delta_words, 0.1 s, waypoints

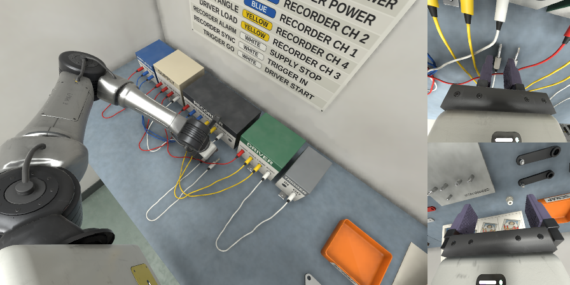R 437 554 -280, 0 100 0, -64 0 76, 94. L -27 632 303, 17 97 17, 71 0 -70, 24. Base. Head 50 62. Camera 1511, 0 88 47, 100 0 0

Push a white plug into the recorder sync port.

R right 0 L left 1 down 19 near 2 close 1 B500500500 E498499
